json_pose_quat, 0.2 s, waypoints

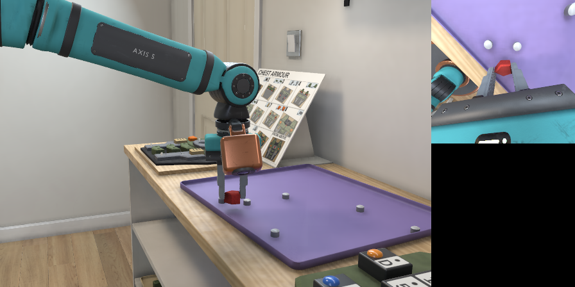R 531 131 43, 0 0 -100, 100 -9 0, 32. Base. Camera 372 -739 333, 14 97 -21, 99 -14 0
{"arm": {"position": [0.531, 0.131, 0.043], "rotation": [0.000, -0.738, -0.675, -0.001], "gripper": 0.032}, "base": [0.000, 0.000, 0.000]}

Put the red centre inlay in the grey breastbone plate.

{"arm": {"position": [0.530, 0.155, 0.087], "rotation": [0.001, -0.734, -0.679, 0.000], "gripper": 0.021}}
